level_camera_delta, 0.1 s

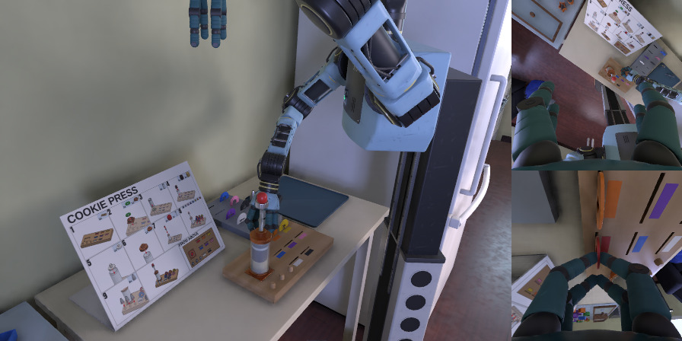R 27 670 1011, -17 91 -37, 83 -7 -55, 0, tips 19 -4 130, 19 8 131, -19 5 130, -19 -5 130. L -86 76 785, 0 100 0, 2 0 100, 112, tips 19 66 131, 19 -66 131, -19 -66 131, -19 66 131. Base. Camera 745, 1 41 91, 100 -2 0

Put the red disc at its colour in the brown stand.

R500506500t500518490i499467477m500473480r500527480 L500500500500500500500 B500500500
